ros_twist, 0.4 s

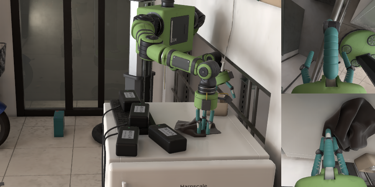R 559 -449 877, 0 0 -100, -100 -4 0, 24. L 317 213 777, 48 0 -88, 0 -100 0, 102. Camera 1345 -1821 1513, -59 75 -31, 78 63 3

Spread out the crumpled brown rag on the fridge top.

right_twist: {linear: {x: 0.000, y: 0.000, z: 0.000}, angular: {x: 0.00, y: 0.00, z: 0.00}}
right_gripper: {position: 0.014}
left_twist: {linear: {x: 0.000, y: 0.000, z: 0.000}, angular: {x: 0.00, y: 0.00, z: 0.00}}
left_gripper: {position: 0.102}
